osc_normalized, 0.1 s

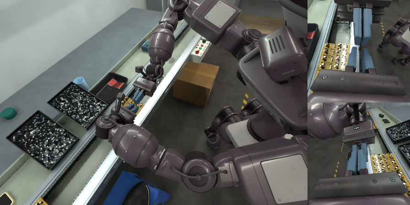R 727 -187 961, 70 70 -17, 71 -70 6, 3. L 751 -169 925, -62 -63 -47, -64 75 -15, 13. Camera 703 238 1481, -7 -59 -80, -96 25 -10

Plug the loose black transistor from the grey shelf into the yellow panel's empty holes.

[-0.003, -0.001, 0.002, 0.000, 0.000, 0.000, 1.00, 0.002, 0.004, -0.003, 0.000, 0.000, 0.000, 0.60]
